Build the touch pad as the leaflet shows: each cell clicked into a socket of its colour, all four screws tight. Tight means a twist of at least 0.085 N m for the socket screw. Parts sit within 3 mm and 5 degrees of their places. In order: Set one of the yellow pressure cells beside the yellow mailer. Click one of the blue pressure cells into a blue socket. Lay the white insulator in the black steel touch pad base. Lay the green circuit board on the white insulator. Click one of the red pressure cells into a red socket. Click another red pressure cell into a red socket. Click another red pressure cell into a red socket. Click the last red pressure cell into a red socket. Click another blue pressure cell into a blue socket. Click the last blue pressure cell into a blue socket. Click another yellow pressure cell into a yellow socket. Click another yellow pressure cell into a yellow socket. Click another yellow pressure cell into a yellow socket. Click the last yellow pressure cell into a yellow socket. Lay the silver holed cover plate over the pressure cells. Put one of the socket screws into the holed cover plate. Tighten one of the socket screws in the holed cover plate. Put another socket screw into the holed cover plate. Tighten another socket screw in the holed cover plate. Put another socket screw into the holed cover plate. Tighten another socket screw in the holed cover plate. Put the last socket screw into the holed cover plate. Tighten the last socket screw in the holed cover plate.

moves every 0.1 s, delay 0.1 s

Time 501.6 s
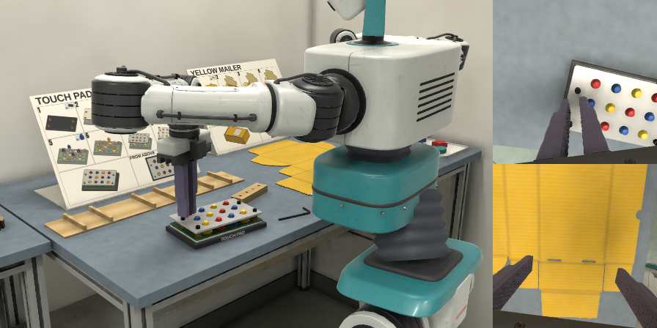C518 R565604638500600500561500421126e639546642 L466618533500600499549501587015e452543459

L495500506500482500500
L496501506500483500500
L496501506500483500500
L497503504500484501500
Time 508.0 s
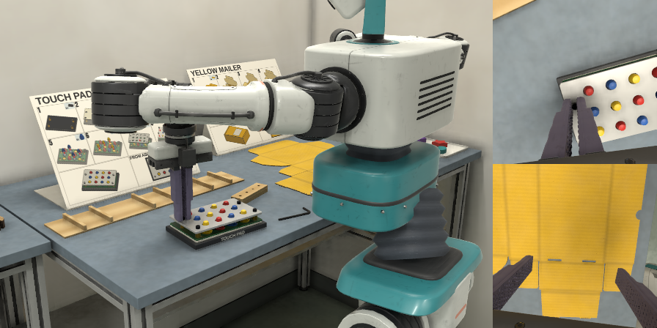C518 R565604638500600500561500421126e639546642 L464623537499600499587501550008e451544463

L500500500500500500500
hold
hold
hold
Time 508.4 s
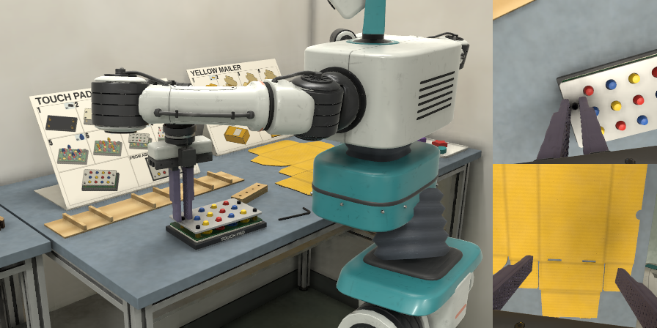C518 R565604638500600500561500421126e639546642 L464623537499600499587501550014e451544463

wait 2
L500498500
L500495500
L500491500
L500487499500500500512
L500482498
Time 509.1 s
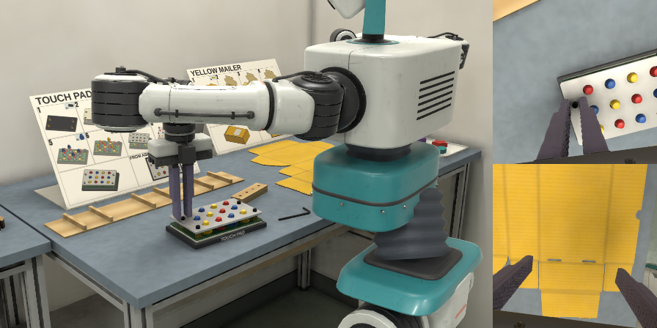C518 R565604638500600500561500421126e639546642 L464621537499600499587501550014e451543463

L499478497500500500536e503489496
L499475495
L498474493499500500530
L497474491
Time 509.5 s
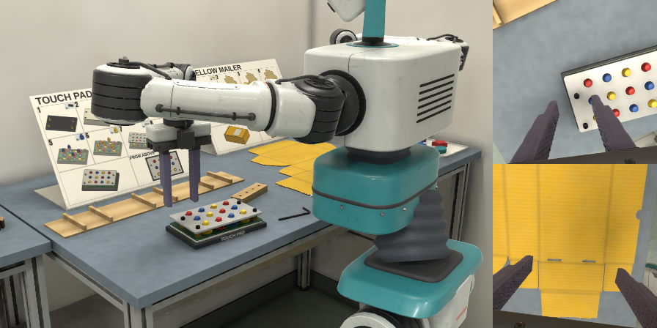C518 R565605638500600500561500421126e639547642 L464611536499600500587501550050e453539460

L496475489500500500522
L496476488
L495476488500500499519
L495478489
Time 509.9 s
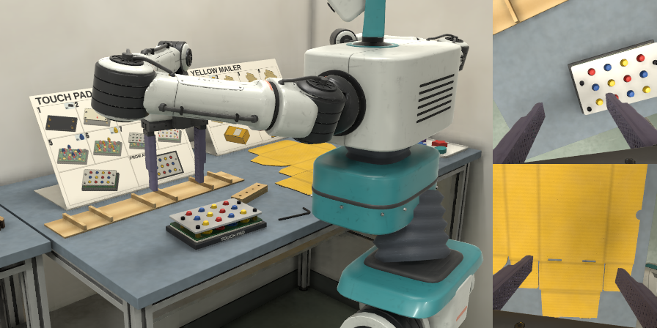C518 R565604638500600500561500421126e639547642 L462600531499600500587501550093e454537455

L496481490499500500511
L497484491e503493494
L497487493500500500503
L498492495
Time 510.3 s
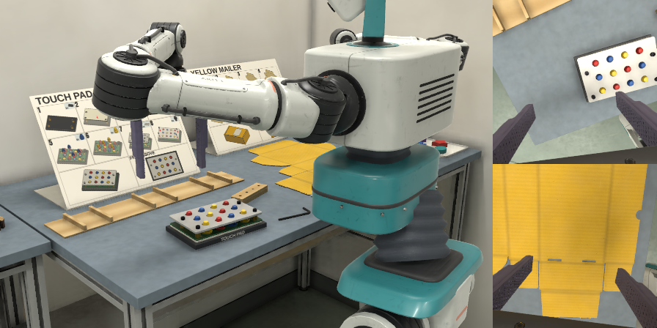C518 R565604638500600500561500421126e639546642 L460591527499600499587501549123e456535451

L499496498
hold
hold
hold
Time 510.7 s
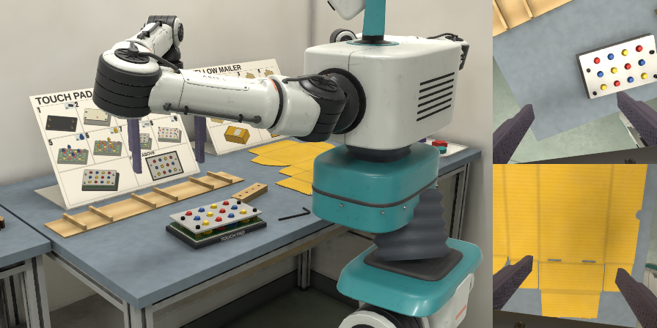C518 R565605638500600500561500421126e639546642 L460589525499600500587501549126e457534450

hold
hold
hold
hold
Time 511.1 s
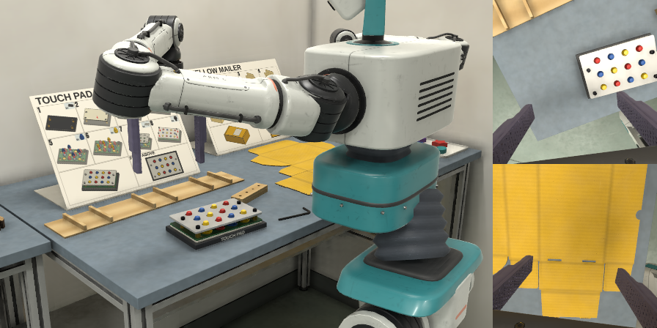C518 R565604638500600500561500421126e639546642 L460589525499600499587501549126e457534450

hold
hold
hold
hold
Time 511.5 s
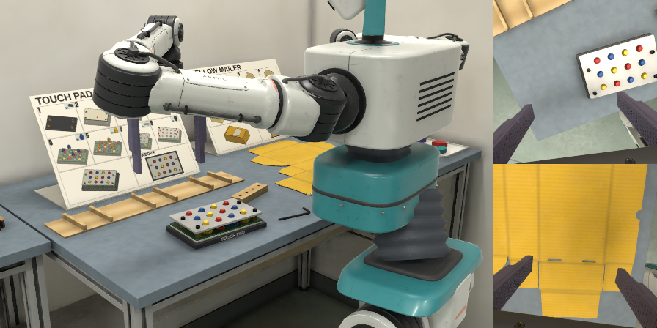C518 R565604638500600500561500421126e639546642 L460589525499600499587501549126e457534450

done
